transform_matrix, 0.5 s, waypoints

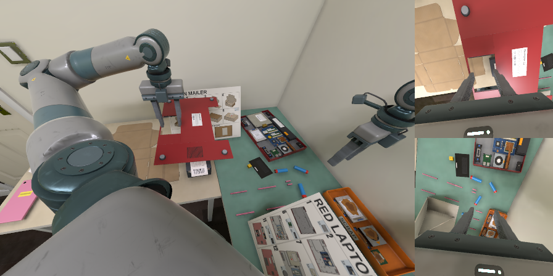R 619 -134 243, 0 -1 -100, 87 -50 1, 60. L 332 426 284, -3 0 -100, 73 -69 -2, 57. Base. Head 40 49. Camera 115 53 658, 50 42 -75, 64 -76 0
right matrix: 0.497 0.868 0.003 0.619 0.868 -0.497 -0.007 -0.134 -0.004 0.006 -1.000 0.243; gripper: 0.060
left matrix: 0.686 0.727 -0.025 0.332 0.727 -0.687 0.001 0.426 -0.017 -0.019 -1.000 0.284; gripper: 0.057
base: 0.000 0.000 0.000
head: 0.701 0.849

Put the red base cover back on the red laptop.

right matrix: 0.497 0.868 0.003 0.619 0.868 -0.497 -0.004 -0.134 -0.003 0.005 -1.000 0.243
left matrix: 0.869 0.495 -0.020 0.435 0.495 -0.869 -0.006 0.314 -0.021 -0.005 -1.000 0.240; gripper: 0.068
